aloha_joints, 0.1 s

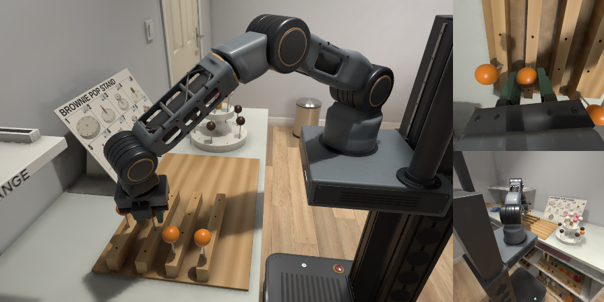R joints -39 59 64 -18 65 124, 532 313 103, 7 -29 -95, -97 -23 0, 32. Torso joints 593. Base. Camera 295 760 539, 13 -85 -50, -99 -14 -1
[-0.676, 1.030, 1.123, -0.307, 1.138, 2.164, 0.35, 0.593, 0.000, 0.000, 0.000]

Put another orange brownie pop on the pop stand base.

[-0.676, 1.001, 1.127, -0.303, 1.161, 2.156, 0.31, 0.593, 0.000, 0.000, 0.000]
